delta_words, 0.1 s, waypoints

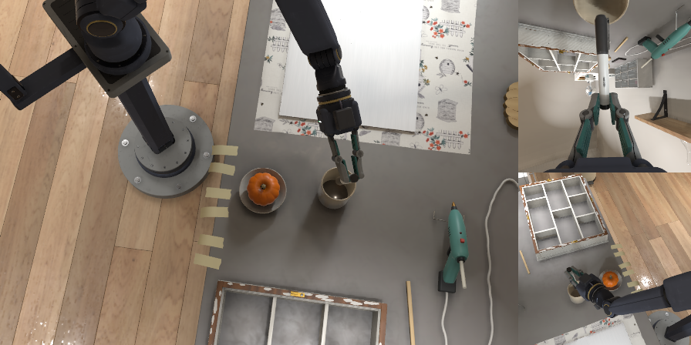R 173 1019 287, 24 44 -87, 96 1 28, 16. Camera 1255, 0 96 27, 100 0 0

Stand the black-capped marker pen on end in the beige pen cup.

R down 50 away 3 tipleft 1 close 16
